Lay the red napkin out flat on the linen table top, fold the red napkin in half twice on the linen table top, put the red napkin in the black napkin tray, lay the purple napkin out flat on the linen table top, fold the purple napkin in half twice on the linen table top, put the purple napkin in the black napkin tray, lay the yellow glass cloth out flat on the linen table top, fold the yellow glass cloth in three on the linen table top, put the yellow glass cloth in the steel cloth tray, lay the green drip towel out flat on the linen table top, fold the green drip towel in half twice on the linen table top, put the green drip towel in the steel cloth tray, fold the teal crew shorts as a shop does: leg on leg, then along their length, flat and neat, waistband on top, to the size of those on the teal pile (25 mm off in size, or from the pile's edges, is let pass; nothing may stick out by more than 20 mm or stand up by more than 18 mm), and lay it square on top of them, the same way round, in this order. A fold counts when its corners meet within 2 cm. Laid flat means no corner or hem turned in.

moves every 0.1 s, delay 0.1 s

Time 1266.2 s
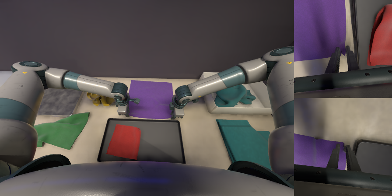C556 R543670329500600503497503400019e616560327 L465670333500600502497502400019e385576329

R500502503 L500502503
R500502503500500500496 L500502503499500500494
R500502504 L500501503
R500502503500500500497 L500501502500500500497
R500502503 L500502503
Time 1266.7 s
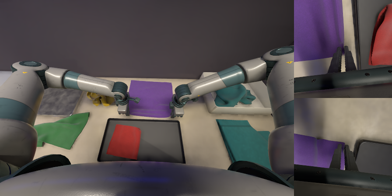C556 R543670330500600502497502400011e616560328 L465670334500600502497502400010e385576329

R501502503 L500502503500500500495
R501502503 L500502503
R501502504e496498502 L500502503
L500502503
R500502502
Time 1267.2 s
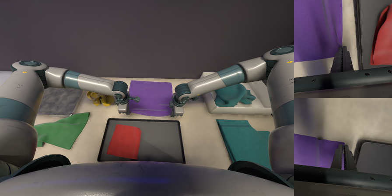C556 R543670332500600502497502400007e616559328 L465670335500600502497502400002e385575329

hold
hold
hold
R500497500 L500497500
R500492501499500500500 L500492500499500500500
R500484502499500500495 L500484501
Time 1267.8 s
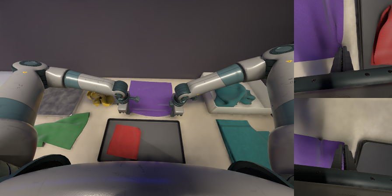C556 R543670332500600502497502400005e615559328 L465670336500600502497502400002e385575329

R500476504499500500500 L500476502499500500500
R501469507499500500500 L500469505499500500500e500478505
R501466511 L500466509
R501468512e501476499 L500468512
R500474511 L500474512
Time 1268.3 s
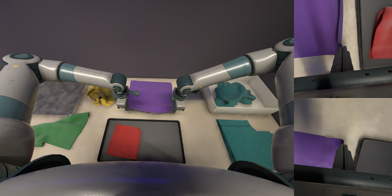C556 R543659335500600501497501400002e617552327 L465659338500600501497501400002e384568330

R500483507 L500483508
R500492503
hold
hold
hold
hold
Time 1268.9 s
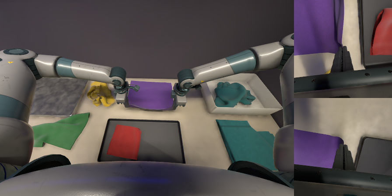C556 R543655337500600500497500400002e617547327 L465655340500600500497500400002e384564330

hold
L500500499
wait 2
R498492504 L498492503
R496482509 L496483508
R494468516 L493469515
R493458520e495472500 L491459519
R495449520 L493450519
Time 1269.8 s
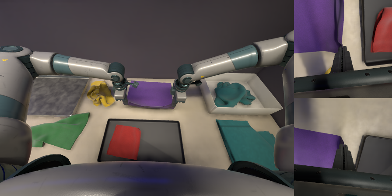C556 R542648341500600501497501400002e616544327 L464649344500600500497500400002e383561330

R496445517 L496445516
R498443513 L499442513e501465500
R500443509 L500441510
R501443507 L500441508
R501443505 L501441505
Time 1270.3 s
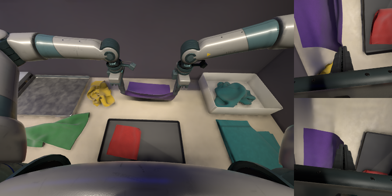C556 R540626348500600501497501400002e617530324 L463626350500600500497500400002e381548329

R500443501e502469488 L500441501
R500442496 L500442496e501467496
R500442488 L499443489
R499443481 L499444482
R499447475 L499447474
